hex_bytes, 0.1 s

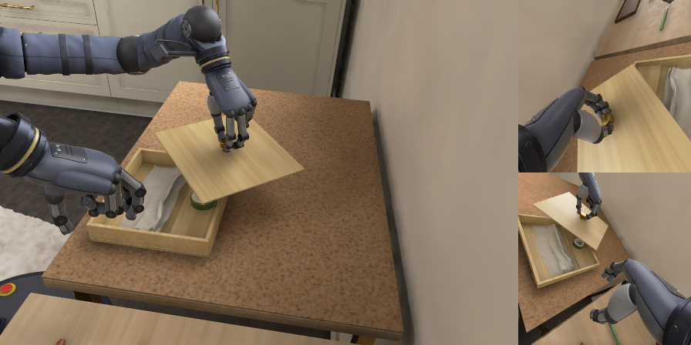R -202 400 413, 0 100 0, 89 0 45, 67, tips 15 5 125, 23 88 126, 6 88 126, -10 40 66, -21 39 60. L -44 450 691, 0 100 0, -61 0 79, 16, tips 15 -31 124, 25 -63 125, 5 -62 125, -10 -43 56, -22 -42 51. Base. Camera 557, 3 61 80, 100 -5 0

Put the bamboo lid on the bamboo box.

8008008008008008004C98008008008008008008008008008008008008008008008928028018077F98B2FC6800800800800800800800800800800800800800800800800800800
